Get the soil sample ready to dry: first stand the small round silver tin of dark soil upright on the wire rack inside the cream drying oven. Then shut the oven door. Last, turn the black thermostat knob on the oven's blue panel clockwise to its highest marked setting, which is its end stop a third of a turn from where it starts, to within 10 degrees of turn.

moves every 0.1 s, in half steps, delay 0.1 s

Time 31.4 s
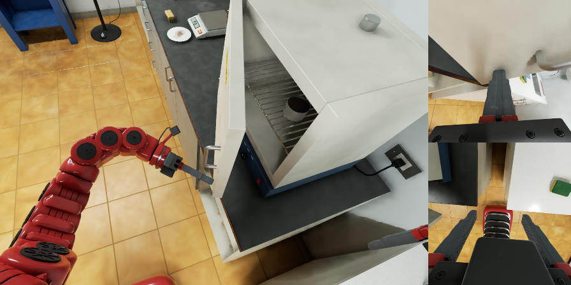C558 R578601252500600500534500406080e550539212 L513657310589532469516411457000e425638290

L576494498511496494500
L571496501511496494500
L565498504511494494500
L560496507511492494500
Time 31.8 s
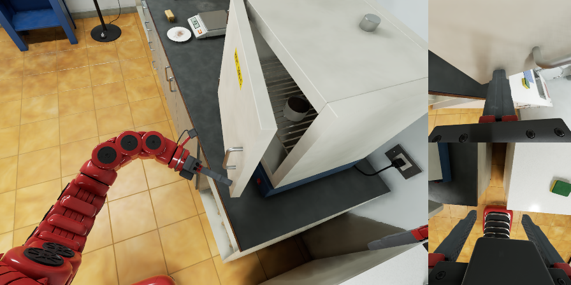C558 R578601252500600500534500406080e550538212 L526657310591531472514414452000e433640290

L554496504509492496500
L552496505509492496500
L548496506509492496500
L542496505509492496500
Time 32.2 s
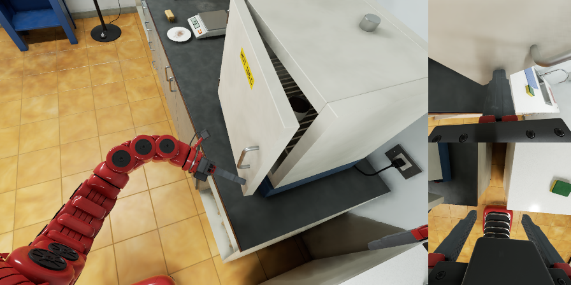C558 R578601252500600500534500406080e550538212 L535657311593529477514416448000e439641290

L537496508509492498500
L533496507509492498500
L531496507507494497500
L527498506507494497500
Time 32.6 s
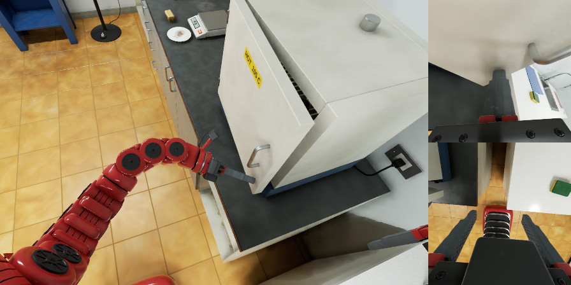C558 R578601252500600500534500406080e550538212 L541656312594529481514418445000e442641290

L525498506507494497500
L521498505504494499500
hold
L506496499
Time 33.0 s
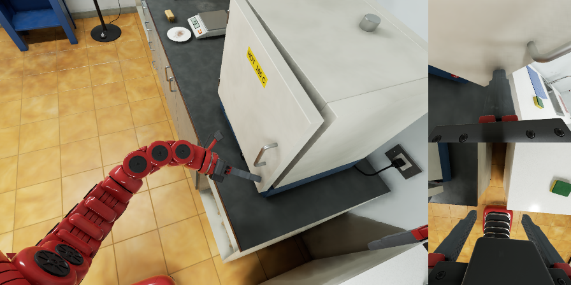C558 R578601252500600500534500406080e550538212 L545656314595528485515419443000e445641289

L502496500502498500500
hold
hold
L498498498
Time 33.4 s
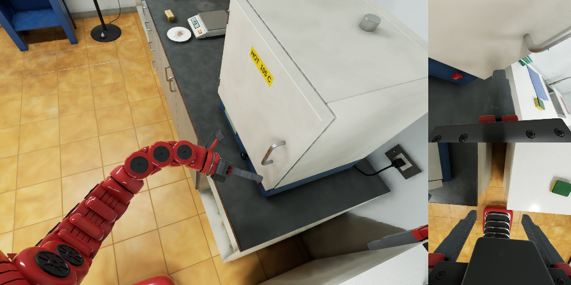C558 R578601252500600500534500406080e550538212 L546656314595529486516420443000e445641289

hold
hold
L498498498
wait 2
R499502496 L498502498
R497514495e502520502 L498516498e507522497
R497534495e502540502 L498534498e507540497
R498552498e502556502 L498552500e507556497
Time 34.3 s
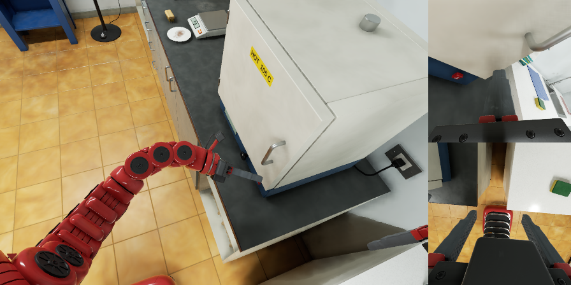C558 R578602252500600500534500406080e550539212 L546657314595529486516420443000e445642289

R500562498e502562502 L498562498e504560499
R498564498e502562502 L498564498e504560499
R497558497e502558502 L498558498e502558498
R497548497e502550502 L498548498e502554502
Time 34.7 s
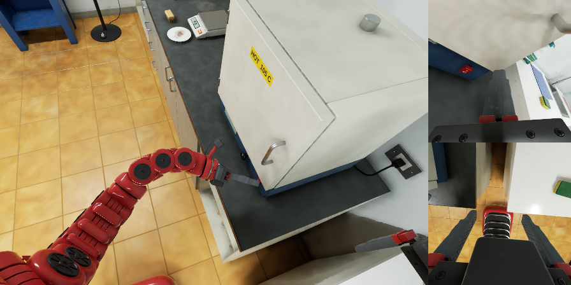C558 R578612252500600500534500406080e550549212 L546667314595529486516420443000e446651288

R498532498e501536504 L498532498e501544504
hold
L498502498
hold
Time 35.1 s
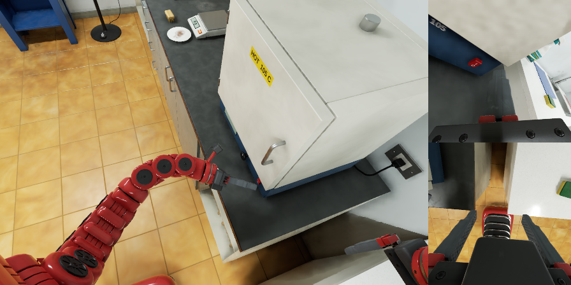C558 R578619252500600500534500406080e550557212 L546674314595529486516420443000e446659289

hold
L493500505498498498540
L489502514498498498540
L482504527497496497540
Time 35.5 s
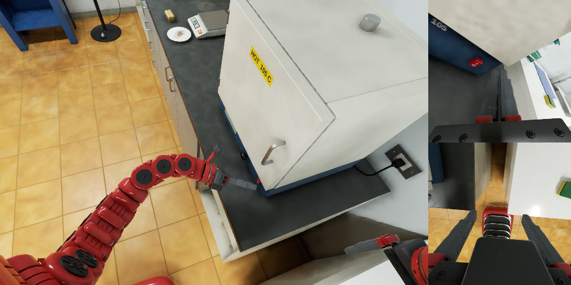C558 R578619252500600500534500406080e550557212 L545674315595528486516419443010e446659289

L475506538497494497535
L470512551495492495500
L468516561495492495500
L467518568493490494500
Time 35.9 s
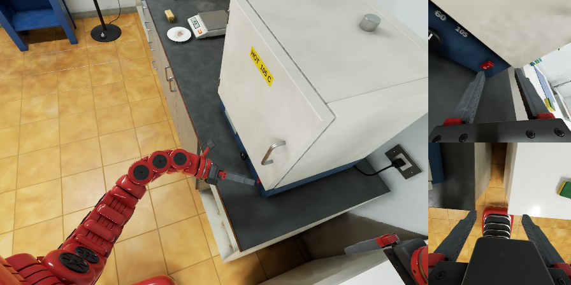C558 R578619252500600500534500406080e550557212 L541677323596525489515417446053e444660291

L468516573493490494500
L467522575493488494500
L472520572493488494500
L477518567493488496500
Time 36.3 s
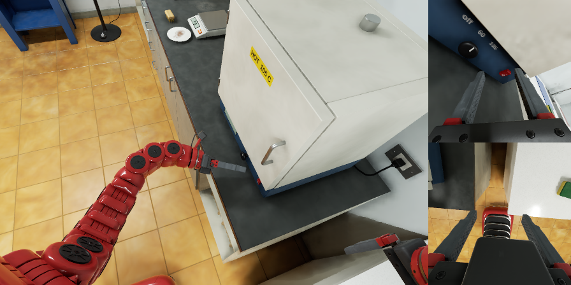C558 R578619252500600500534500406080e550557212 L537680334597521493515415450053e444660295

L481518561493490496500
L484514554495492497500
L488510546497492497500
L490508535
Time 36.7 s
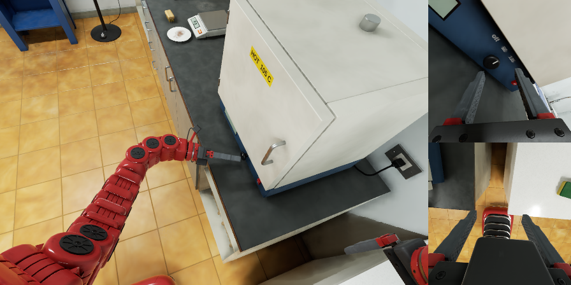C558 R578619252500600500534500406080e550557212 L534683344598518496514412454053e446659302

L494504525498494500500
hold
hold
hold
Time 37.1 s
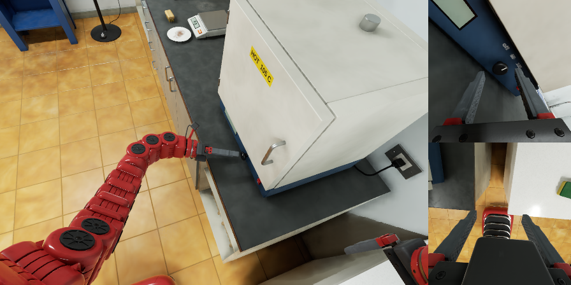C558 R578619252500600500534500406080e550557212 L533684349598517499515411456053e447657305

L498498498
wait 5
L498496500
hold
hold
hold
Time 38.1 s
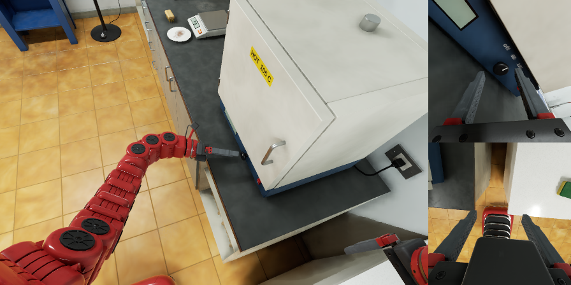C558 R578619252500600500534500406080e550557212 L533684349598518499515411456053e447657305

hold
L505498497
L511498496
L522498494
L528500494
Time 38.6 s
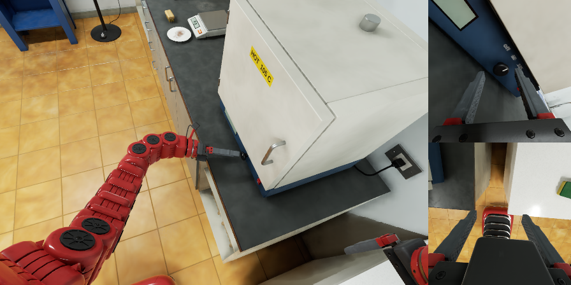C558 R578619252500600500534500406080e550557212 L534684349598518499515411456053e448657305

L530500492502500500500
L532500495
L528500494
L526498495
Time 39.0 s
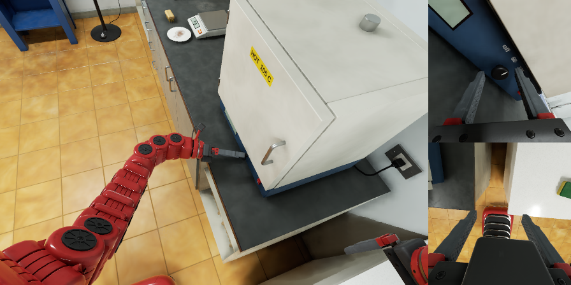C558 R578619252500600500534500406080e550557212 L539685348598518499516412456053e451657306

L517498496500500502500
L513496497
hold
hold
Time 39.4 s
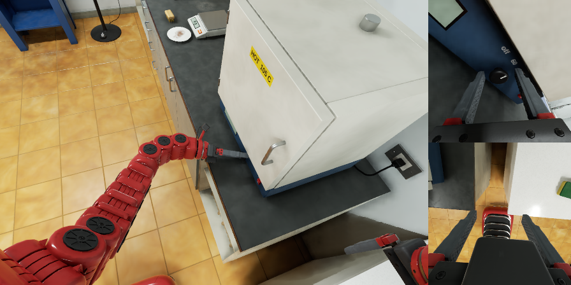C558 R578619252500600500534500406080e550557212 L543685348598518499516412456053e454657306

hold
hold
L498498498500500500492
hold
L498496498502500500492
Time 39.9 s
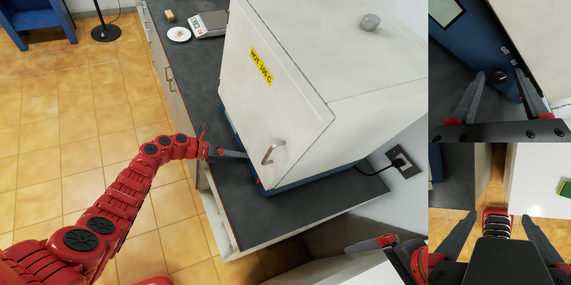C558 R578619252500600500534500406080e550557212 L543685348598518499516412456045e454657306

L498496498502500500492
hold
L501496496500500498492
hold
